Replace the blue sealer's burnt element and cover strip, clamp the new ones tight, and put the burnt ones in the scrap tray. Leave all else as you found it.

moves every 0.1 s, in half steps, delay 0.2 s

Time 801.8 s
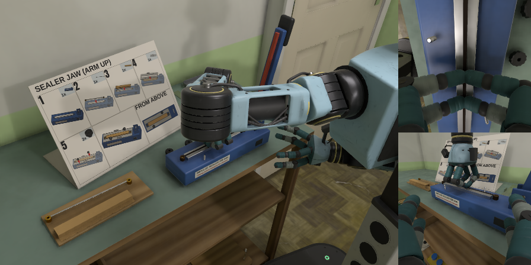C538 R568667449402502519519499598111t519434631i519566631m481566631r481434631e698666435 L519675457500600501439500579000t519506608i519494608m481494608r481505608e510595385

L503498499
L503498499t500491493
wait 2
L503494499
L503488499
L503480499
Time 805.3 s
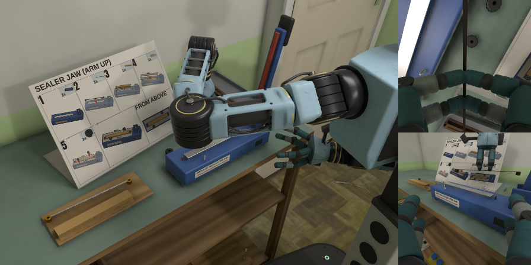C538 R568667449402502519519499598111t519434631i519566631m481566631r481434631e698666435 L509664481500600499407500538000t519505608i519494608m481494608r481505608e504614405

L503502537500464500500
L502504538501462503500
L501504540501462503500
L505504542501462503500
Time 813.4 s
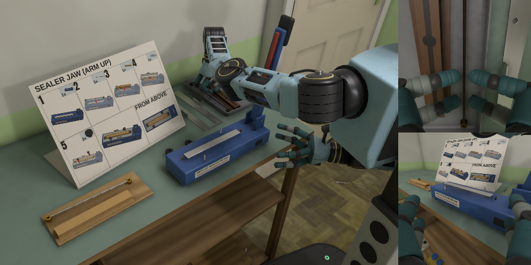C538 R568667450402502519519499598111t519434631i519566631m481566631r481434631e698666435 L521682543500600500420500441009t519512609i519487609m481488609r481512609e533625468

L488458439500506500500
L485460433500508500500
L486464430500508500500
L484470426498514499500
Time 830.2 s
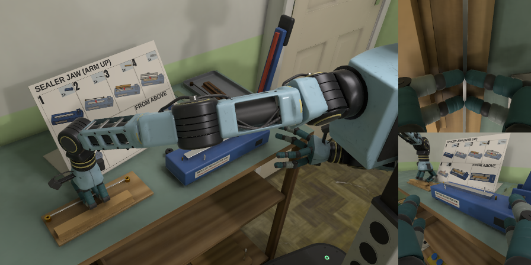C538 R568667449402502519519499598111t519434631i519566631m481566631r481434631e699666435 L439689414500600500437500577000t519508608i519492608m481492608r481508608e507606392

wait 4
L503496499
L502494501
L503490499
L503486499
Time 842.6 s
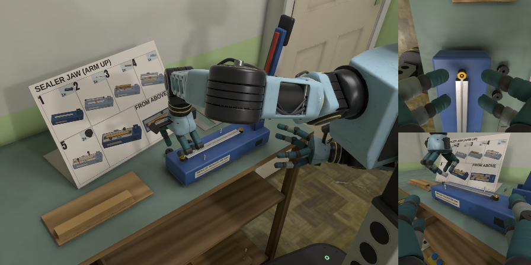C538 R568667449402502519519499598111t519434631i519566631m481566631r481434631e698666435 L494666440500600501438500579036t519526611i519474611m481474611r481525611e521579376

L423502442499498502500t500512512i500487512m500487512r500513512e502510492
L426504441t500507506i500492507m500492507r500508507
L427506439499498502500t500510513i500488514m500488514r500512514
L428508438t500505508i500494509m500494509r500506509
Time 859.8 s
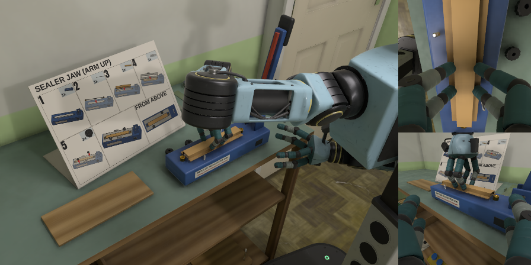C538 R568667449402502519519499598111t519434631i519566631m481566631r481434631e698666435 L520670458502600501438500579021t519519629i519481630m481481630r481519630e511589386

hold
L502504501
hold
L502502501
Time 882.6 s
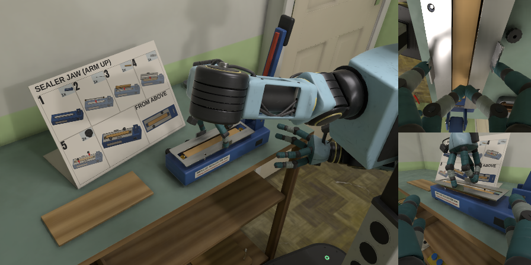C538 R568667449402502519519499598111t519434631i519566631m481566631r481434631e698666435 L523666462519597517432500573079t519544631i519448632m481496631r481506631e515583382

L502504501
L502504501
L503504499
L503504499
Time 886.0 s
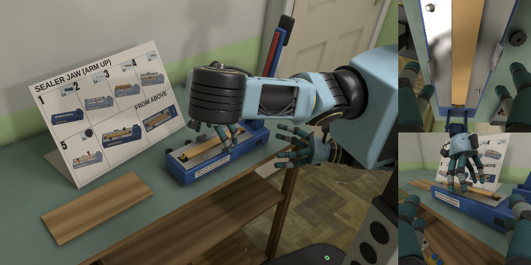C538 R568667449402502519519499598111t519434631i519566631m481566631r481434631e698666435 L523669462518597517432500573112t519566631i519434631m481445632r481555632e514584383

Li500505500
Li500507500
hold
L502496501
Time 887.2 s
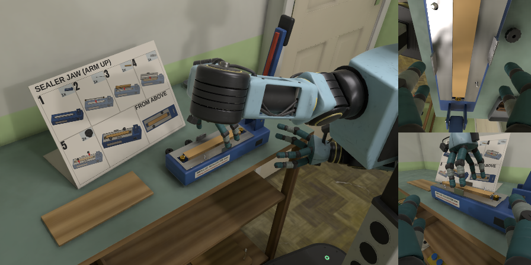C538 R568667449402502519519499598111t519434631i519566631m481566631r481434631e698666435 L523665462518597517432500573102t519560631i519441632m481441631r481559631e515583382

hold
L495496502497490501500
L487494505497482503500
L482492505497474503500
L480492506497472503500t500496500i500503500m500503500r500497500
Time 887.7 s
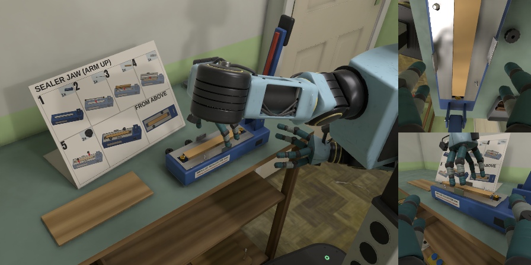C538 R568667449402502519519499598111t519434631i519566631m481566631r481434631e698666435 L522664462518597516430501572102t519560631i519441632m481441631r481559631e515583382

L476492504497470503500t500495501i500506501m500507501r500492501
L475492506497468503500t500496500i500503500m500504500r500495500
L473492505496466505500t500496500i500503500m500504500r500496500
L471494506496464505500i500508499m500503499r500496499
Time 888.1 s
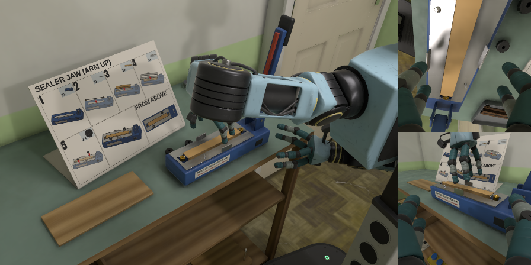C538 R568667449402502519519499598111t519434631i519566631m481566631r481434631e698666435 L518663463514598517419501559095t519556632i519444632m481445632r481555631e515582382

L469494505494464504500t500496500i500503500m500503500r500496500
L470496504494464504500t500491500i500507499m500509500r500495500
L470496504494462504500t500491500i500503500m500505500r500495500
L467496505496462505500t500492500i500509500m500509500r500490500
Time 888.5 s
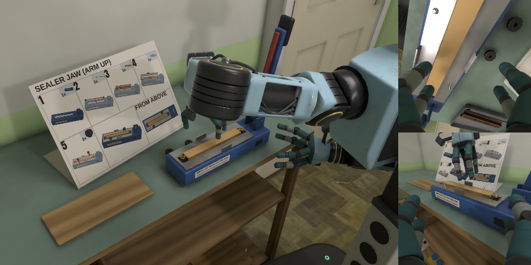C538 R568667449402502519519499598111t519434631i519566631m481566631r481434631e698666435 L513662464508598516409501541086t519552631i519450632m481448631r481550631e515582383

L467498505495460502500t500499500i500503500m500503500r500495500
L465498504493460501500t500494500i500511500m500511500r500488500
L465502504493460501500t500496500i500508500m500508500r500495500
L463504503493460501500t500491500i500511500m500511500r500490500
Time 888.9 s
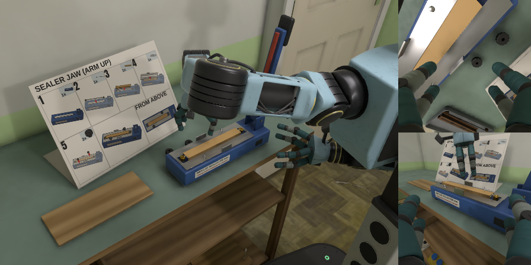C538 R568667449402502519519499598111t519434631i519566631m481566631r481434631e698666435 L507662464503599514402501519071t519544631i519456631m481456631r481543631e514582385

L464504501494460499500t500490500i500505500m500505500r500495500
L462504500494460499500t500491500i500509500m500509500r500490500
L465506499494462499500i500505500m500505500r500495500
L465508499491462500500t500494500i500505500m500505500r500495500
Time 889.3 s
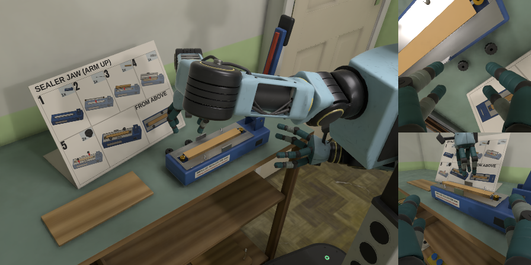C538 R568667449402502519519499598111t519434631i519566631m481566631r481434631e698666435 L500662465501599510400501495052t519533632i519466632m481466631r481534631e512584387

L464510501491462500500t500494500i500506500m500506500r500495500
L466514502493462501500i500506500m500506500r500495500
L468516503493462501500t500495498i500508498m500508498r500493498
L469518501493464501500t500498499i500502499m500502499r500499499
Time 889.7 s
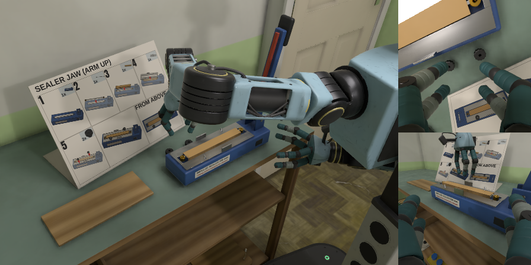C538 R568667449402502519519499598111t519434631i519566631m481566631r481434631e698666435 L494664465500600505404501473038t519526632i519472632m481472632r481527631e510588389

L469520501494466499500i500501500m500501500r500499500
L470524499496466500500t500501501
L471534500496468500500
L476546500497470501500
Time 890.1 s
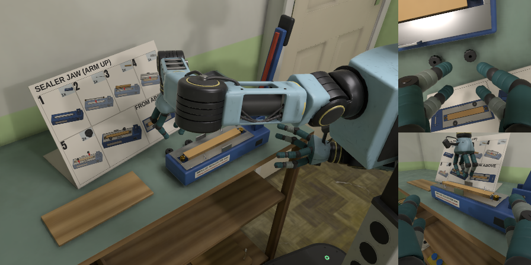C538 R568667449402502519519499598111t519434631i519566631m481566631r481434631e698666435 L488668465500600501412500453031t519523630i519476631m481476631r481524631e508595392

L487552500498478499500
L496550500
L502534501
L503518499
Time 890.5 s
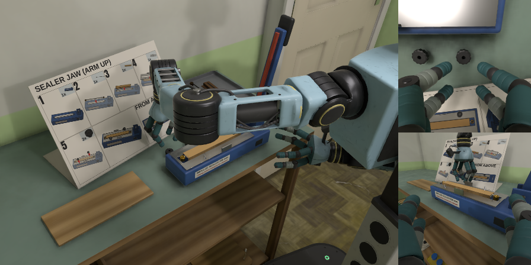C538 R568667449402502519519499598111t519434631i519566631m481566631r481434631e698666435 L484675465500600500421500439032t519524631i519476631m481476631r481524631e506603394

hold
hold
hold
L504502502
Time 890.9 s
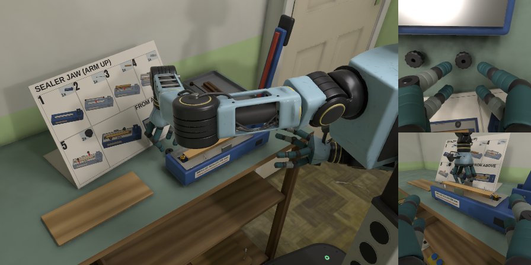C538 R568667449402502519519499598111t519434631i519566631m481566631r481434631e698666435 L484679465500600500421500438032t519524631i519476631m481476631r481524631e506606394

L506506501
L506510501
L506514501
L504516500
L503516499
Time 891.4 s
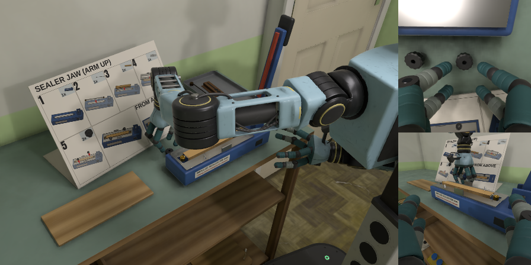C538 R568667449402502519519499598111t519434631i519566631m481566631r481434631e698666435 L484680465500600500421500438032t519524631i519476631m481476631r481524631e506606394

L503514499
L503512499
hold
hold
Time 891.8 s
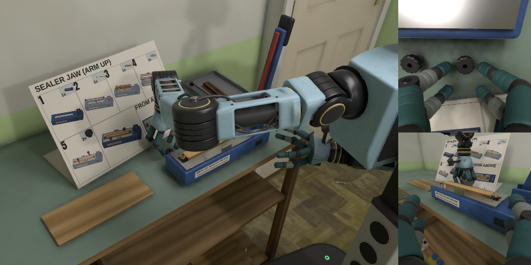C538 R568667449402502519519499598111t519434631i519566631m481566631r481434631e698666435 L485683465500600500421500438032t519524631i519476631m481476631r481524631e506608394

hold
hold
Lt500495500i500506500m500505500r500495500
hold
Lt500495500i500506500m500505500r500495500
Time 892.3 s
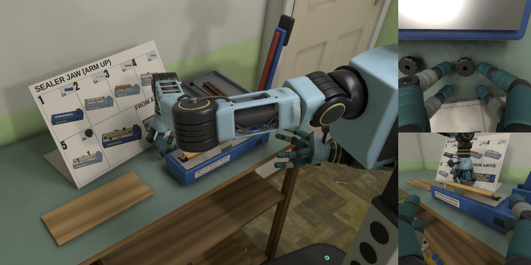C538 R568667449402502519519499598111t519434631i519566631m481566631r481434631e698666435 L485684465500600500421500438032t519524631i519476631m481476631r481524631e506609394

Lt500496500i500504500m500505500r500495500
Lt500496499i500506498m500506498r500495499
Lt500490496i500515494m500514495r500487495
Lt500485493i500524489m500521490r500480490
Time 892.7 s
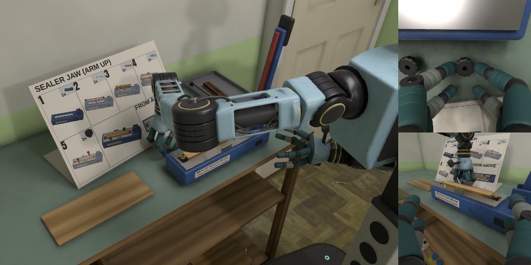C538 R568667449402502519519499598111t519434631i519566631m481566631r481434631e698666435 L485684465500600500421500438021t519519632i519481632m481482631r481518631e506609394

Lt500485494i500524489r500481491
Lt500484494i500526489m500513494r500487494
Li500526488
hold
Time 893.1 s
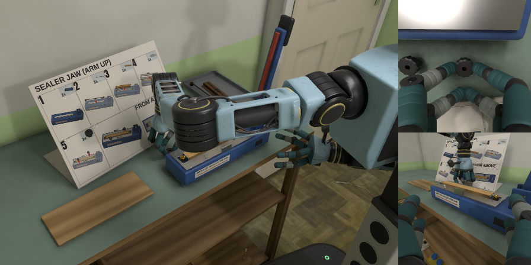C538 R568667449402502519519499598111t519434631i519566631m481566631r481434631e698666435 L485684465500600500421500438018t519517630i519483631m481495627r481506627e506609394

Lt500485494i500525489m500510495r500490495
Lt500486495i500523490m500509496r500491496
Lt500487495i500522490m500508496r500492496
Lt500487496i500521491m500507497r500493497
Lt500488496m500506497
Li500520492r500494497
Lt500488496i500519492m500505497r500495498
L502496501t500490496i500518493m500503498r500496498
L502482501t500490497i500517494m500503499r500497499
L502466501m500503499
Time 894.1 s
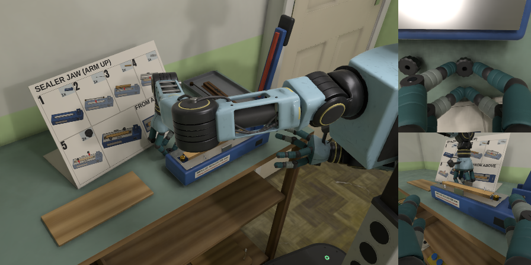C538 R568667449402502519519499598111t519434631i519566631m481566631r481434631e698666435 L485684465500600500421500438018t519517631i519483631m481494627r481507627e506609394

L503452499499498502500
L506444496500496500500i500516494r500497499
L510436492500494500500t500491497i500515494m500502499r500498499
L515434487500492500500i500514495m500501500r500499500
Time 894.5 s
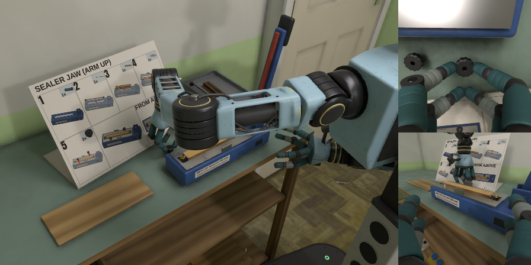C538 R568667449402502519519499598111t519434631i519566631m481566631r481434631e698666435 L485680465500600500421500438019t519517631i519483631m481494627r481507627e506606394

L522438481500490500500t500492498i500513495m500500499r500501500
L529450476500490500500m500499500
L537460469500488500500t500493498i500512496
L545468464498486499500
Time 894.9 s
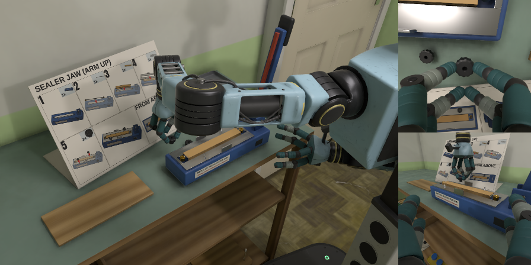C538 R568667450402502519519499598111t519434631i519566631m481566631r481434631e698666435 L487669463499600500424499435019t519517631i519482631m481493628r481507628e507595392

L554476459499486497500
L561482453499486497500
L562488452501486498500
L561492453501488498500
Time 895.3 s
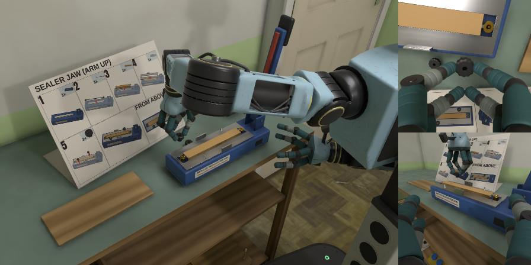C538 R568667449402502519519499598111t519434631i519566631m481566631r481434631e698666435 L493663458499600500429499430019t519518631i519482631m481493627r481508627e512582388

L560496457501488498500e538464471
L553502461498488499500
L543514469
L534522478498494499500
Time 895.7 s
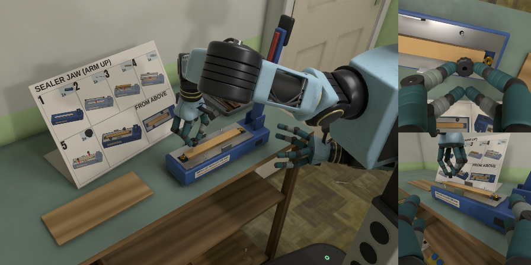C538 R568667449402502519519499598111t519434631i519566631m481566631r481434631e698666435 L504662450499600500434500424019t519518631i519482631m481493627r481508627e519573383

L522518490
hold
L505502498
L503500499
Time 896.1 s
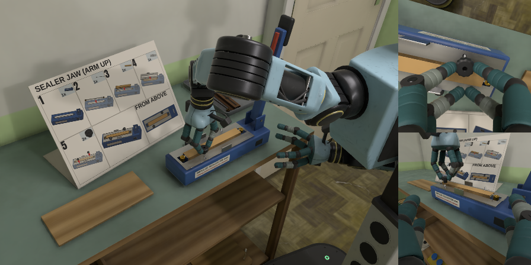C538 R568667449402502519519499598111t519434631i519566631m481566631r481434631e698666435 L510665446499600500438499422019t519518631i519482631m481493627r481508627e522570381

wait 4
L503500499
hold
L501502498
hold
L502502501
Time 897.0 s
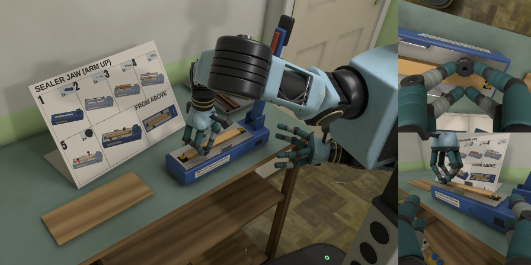C538 R568667449402502519519499598111t519434631i519566631m481566631r481434631e698666435 L510665445500600499438499422019t519518631i519482631m481493627r481508627e522570381

L502502501
L502502501
L502504501
L502504501
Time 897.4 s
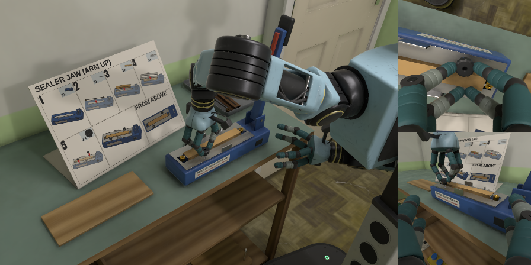C538 R568667449402502519519499598111t519434631i519566631m481566631r481434631e698666435 L510666445500600499438499422019t519518631i519482631m481493627r481508627e522571381

L502504501
L502504501
L502504501
L502504501
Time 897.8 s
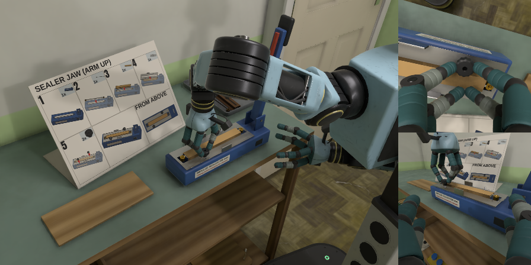C538 R568667449402502519519499598111t519434631i519566631m481566631r481434631e698666435 L510667445500600499438499422019t519518631i519482631m481493627r481508627e521571382

L502504501
hold
L502502501
L502502501
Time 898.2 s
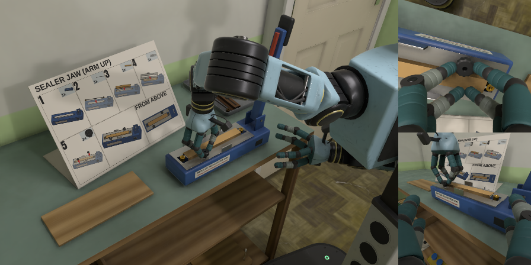C538 R568667449402502519519499598111t519434631i519566631m481566631r481434631e698666435 L510667445500600499438499422019t519518631i519482631m481493627r481508627e521571382

L502504501
hold
L502498501
hold
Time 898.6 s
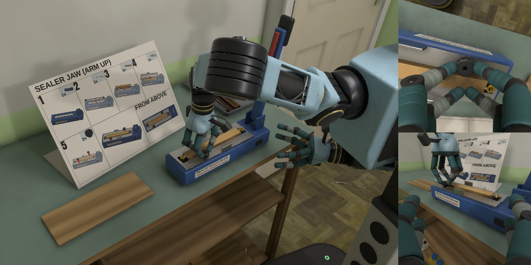C538 R568667449402502519519499598111t519434631i519566631m481566631r481434631e698666435 L510668445500600499438499422019t519518631i519483631m481493627r481508627e521571382

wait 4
L503500503500516500500
L505500504500532500500
L506500505500542500500
L506500505500548500500
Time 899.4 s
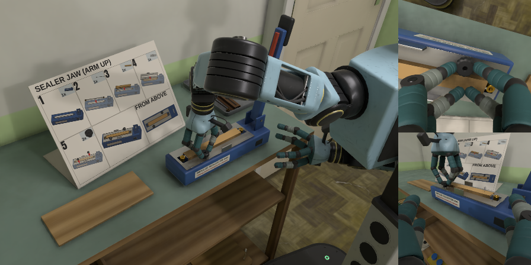C538 R568667449402502519519499598111t519434631i519566631m481566631r481434631e698666435 L510668445500600499436499423019t519518631i519483631m481493627r481508627e521571382

L508498506500554500500
L510498507500562500500
L511498505500568500500
L514498504500570500500
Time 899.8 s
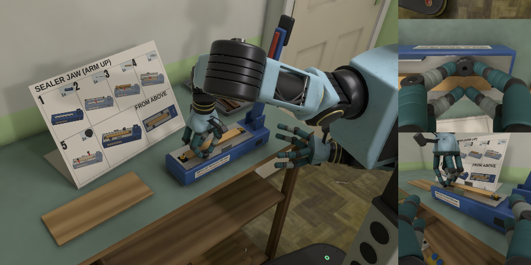C538 R568667449402502519519499598111t519434631i519566631m481566631r481434631e698666435 L511668446500600500418499443019t519518631i519483631m481493627r481508627e520572382

L514498504500574500500
L514498502500578500500
L515498500500580500500
L516498499500582500500
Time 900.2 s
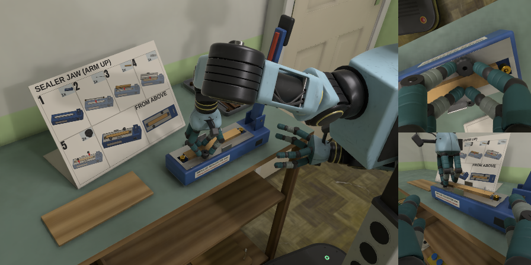C538 R568667449402502519519499598111t519434631i519566631m481566631r481434631e698666435 L513668447500600500401500486019t519518631i519483631m481493627r481508627e520574382

L516500499498582499500
L515500496498582499500
L516498494500582500500
L514498493500582500500
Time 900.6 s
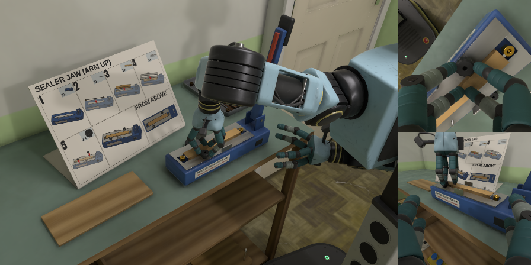C538 R568667449402502519519499598111t519434631i519566631m481566631r481434631e698666435 L515668447500600500404500528019t519518631i519483631m481493627r481508627e520574381

L515498492500582500500
L513498491500582500500
L511498490500582500500
L510498489500582500500
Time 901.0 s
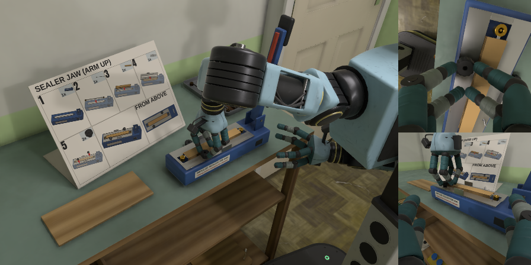C538 R568667449402502519519499598111t519434631i519566631m481566631r481434631e698666435 L517668445500600500428500570019t519518631i519483631m481493627r481508627e521574380

L510498489498580499500
L508498488498580499500
L506498487500582500500
L503498488500582500500
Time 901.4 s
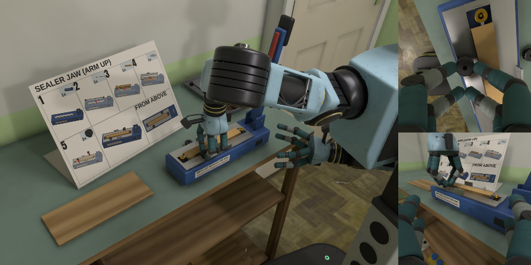C538 R568667449402502519519499598111t519434631i519566631m481566631r481434631e698666435 L518668444500600500469500595019t519518631i519483631m481493627r481508627e522573379

L501498487500582500500
L501498487500582500500
L500498487500582500500e509504486
L497500488500582500500
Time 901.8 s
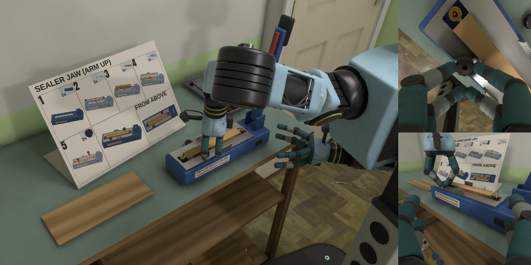C538 R568667449402502519519499598111t519434631i519566631m481566631r481434631e698666435 L518668441500600500516500599019t519518631i519482631m481493627r481508627e524572377

L496498489498582499500
L494498489498582499500
L493498490500582500500
L493498492500582500500
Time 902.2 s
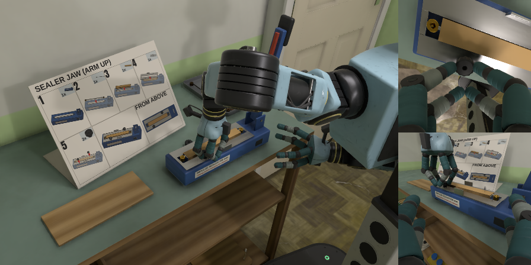C538 R568667449402502519519499598111t519434631i519566631m481566631r481434631e698665435 L517668439500600500561500580019t519518631i519482631m481493627r481508627e525573375

L492498494500582500500
L491498496500582500500
L491500496500582500500
L490500498500582500500i501512496m500499501r500501501
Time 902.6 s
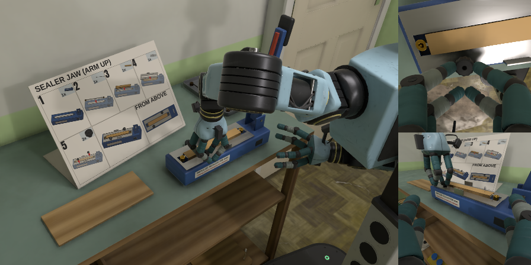C538 R568667449402502519519499598111t519434631i519566631m481566631r481434631e698666435 L516668438500600500591500542019t519517631i519482631m481493627r481508627e526573374

L490498498500582500500i501512496
L491498500500582500500t500494498i501511496
L490498502500582500500i501511496
L489498504499582502500t500495498i501511496m500499500r500501500
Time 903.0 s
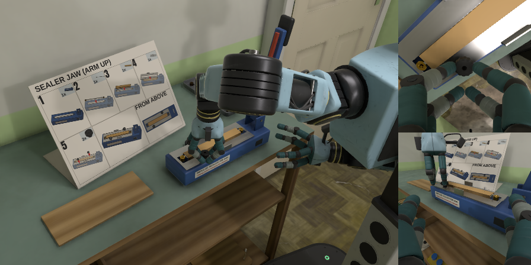C538 R568667449402502519519499598111t519434631i519566631m481566631r481434631e698665435 L514668438500600500600500495019t519517631i519482632m481492628r481509628e526573373

L491498505499582502500i501510497
L492498507500582500500t499496499i501510497m500498501r500502501e492518498
L494498508498582499500t499494499i501513496m500501500r500499500
L494498508498576499500t500492497i501516494m500504498r500496498
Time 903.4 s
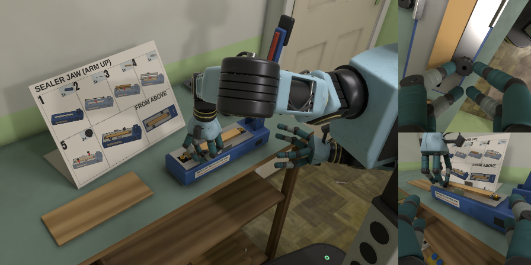C538 R568667449402502519519499598111t519434631i519566631m481566631r481434631e698666435 L511668438500600500586500449020t519517631i519481631m481491628r481510628e525575373

L497498507500554500500t500492497i501515494m500504498r500496498
L500498504500530500500t500494498i501512496m500500499r500500499
Lt500496499i501510497m500497501r500503501
Li501511496m500498501
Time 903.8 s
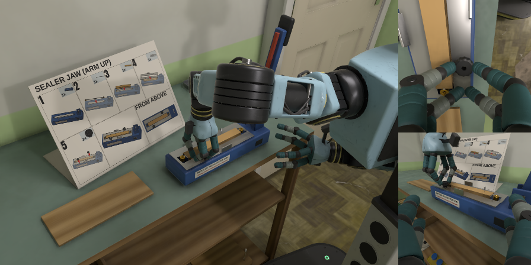C538 R568667449402502519519499598111t519434631i519566631m481566631r481434631e698666435 L510668439500600499556500417019t519517631i519482631m481493627r481508628e523577374

Lt500493498i501513495m500501500r500499500
Li501514495
Li501513495
Lt500494498i501512496r500499500
Li501511496m500499500r500501500
Lt500495498i501510497m500497501r500503501
Lt500498499i501505498m500499500r500501500
Lt500500501i500501500m500501500r500499500
Lt500502500i500498500m500499500r500501500
Lt500504500i500496500m500497500r500503500
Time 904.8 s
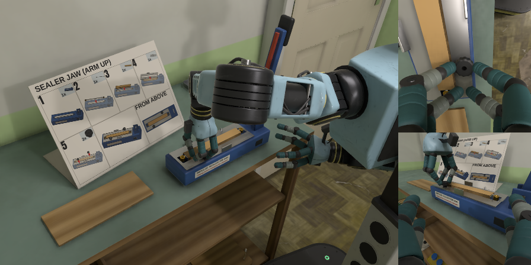C538 R568667449402502519519499598111t519434631i519566631m481566631r481434631e698666435 L510668440500600499552500415021t519518631i519481631m481491628r481510628e523577374

Lt500507499i500493499m500490501r500510501
Lt500505500m500488502r500511502
Li500498500m500489502r500510502
Lm500492502r500507502
L503500497500480500500
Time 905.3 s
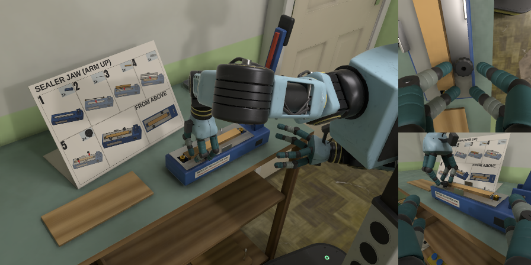C538 R568667449402502519519499598111t519434631i519566631m481566631r481434631e698666435 L510668440500600500552500415033t519524631i519475631m481484629r481516629e523577374

L507498494500448500500i500501500r500503501
L511498490500416500500
L516498490500400500500
L518498491500394500500
